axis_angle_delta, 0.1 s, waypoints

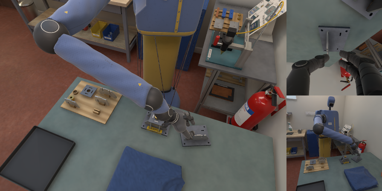R 723 122 123, -11 62 -78, -99 -10 7, 28, tips 0 -26 177, 15 24 178, -15 24 178. Camera 1109 -109 941, -58 -2 -81, -4 100 0

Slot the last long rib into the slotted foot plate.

position: -3.4 -6.4 1.4; rotation: -0.02 -0.04 -1.00 3.1; gripper: 2.8; thumb: 0.0 0.0 0.0; index: 0.0 0.0 0.0; middle: 0.0 0.0 0.0
